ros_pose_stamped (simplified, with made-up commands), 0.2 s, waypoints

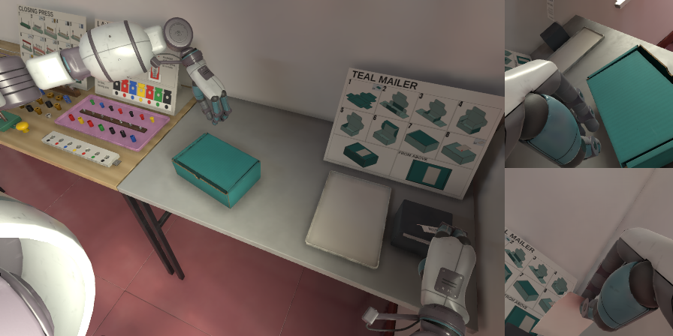R 537 -619 992, 86 -14 -49, 50 1 87, 0, tips 21 53 151, 25 68 154, 9 56 78. L 731 36 953, -1 0 -100, 22 98 0, 7, tips 21 -44 153, 30 -72 155, 6 -72 154. Base. Camera 109 -414 1548, 59 30 -74, 42 -90 -3
right_pose: {position: {x: 0.5372, y: -0.6186, z: 0.9919}, orientation: {x: 0.634, y: 0.587, z: 0.308, w: 0.398}}
right_gripper: {position: 0.0000}
right_thumb: {thumb_x: 0.0213, thumb_y: 0.0529, thumb_z: 0.1514}
right_index: {index_x: 0.0247, index_y: 0.0684, index_z: 0.1540}
right_middle: {middle_x: 0.0087, middle_y: 0.0557, middle_z: 0.0784}
left_pose: {position: {x: 0.7312, y: 0.0360, z: 0.9527}, orientation: {x: -0.110, y: -0.994, z: 0.002, w: 0.003}}
left_gripper: {position: 0.0075}
left_thumb: {thumb_x: 0.0214, thumb_y: -0.0441, thumb_z: 0.1530}
left_index: {index_x: 0.0299, index_y: -0.0719, index_z: 0.1546}
left_middle: {middle_x: 0.0058, middle_y: -0.0720, middle_z: 0.1545}
base: {forward: 0.0000, left: 0.0000, turn_left: 0.000}

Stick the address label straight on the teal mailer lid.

right_pose: {position: {x: 0.5374, y: -0.6051, z: 0.9925}, orientation: {x: 0.634, y: 0.587, z: 0.309, w: 0.398}}
right_gripper: {position: 0.0004}
right_thumb: {thumb_x: 0.0225, thumb_y: 0.0596, thumb_z: 0.1491}
right_index: {index_x: 0.0260, index_y: 0.0603, index_z: 0.1512}
right_middle: {middle_x: 0.0087, middle_y: 0.0557, middle_z: 0.0783}
left_pose: {position: {x: 0.7308, y: 0.0358, z: 0.9526}, orientation: {x: -0.110, y: -0.994, z: 0.002, w: 0.003}}
left_gripper: {position: 0.0073}
left_thumb: {thumb_x: 0.0216, thumb_y: -0.0444, thumb_z: 0.1532}
left_index: {index_x: 0.0299, index_y: -0.0715, index_z: 0.1548}
left_middle: {middle_x: 0.0058, middle_y: -0.0717, middle_z: 0.1541}
base: {forward: -0.0003, left: 0.0000, turn_left: 0.000}
